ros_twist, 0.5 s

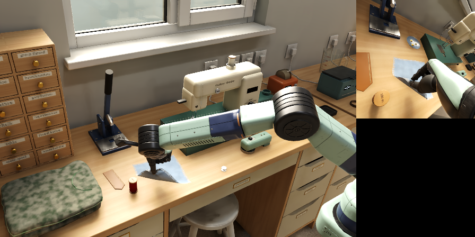R 504 -473 46, 0 0 -100, -64 -77 0, 0, tips 17 41 125, 20 52 126, 6 45 63, -10 43 56, -22 42 51. Camera 887 263 771, -46 -72 -53, -85 52 3

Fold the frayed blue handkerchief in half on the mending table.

twist: {linear: {x: -0.048, y: -0.097, z: -0.002}, angular: {x: 0.00, y: 0.00, z: 0.73}}
gripper: {position: 0.000}
thumb: {thumb_x: 0.000, thumb_y: 0.000, thumb_z: 0.000}
index: {index_x: 0.000, index_y: 0.000, index_z: 0.000}
middle: {middle_x: 0.000, middle_y: 0.000, middle_z: 0.000}
ring: {ring_x: 0.000, ring_y: 0.000, ring_z: 0.000}
little: {little_x: 0.000, little_y: 0.000, little_z: 0.000}
